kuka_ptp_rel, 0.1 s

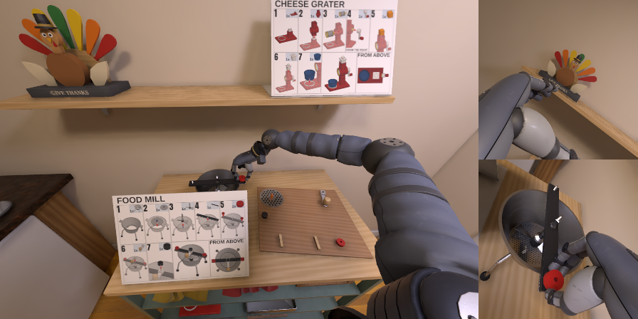R joints 93 53 -103 85 111 -46 -29, 607 -246 175, -1 0 -100, 62 78 0, 21, tips 13 27 124, 24 63 125, 6 63 125, -10 41 57, -21 41 52. L joints 17 46 55 140 83 -75 80, 373 329 550, 59 -80 -10, -78 -53 -33, 96, tips 15 12 123, 21 -106 124, 4 -106 125, -13 -107 122, -28 -104 102. Torso joints 798. Base. Camera 131 -34 646, 75 -31 -58, -39 -92 0

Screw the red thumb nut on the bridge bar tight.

R: PTP_REL {A1 2.45, A2 -0.02, A3 -3.18, A4 2.77, A5 -7.85, A6 1.66, A7 13.89}
R: GRIP(6.2)
L: PTP_REL {A1 0.03, A2 0.06, A3 -0.01, A4 -0.04, A5 0.01, A6 0.00, A7 0.03}
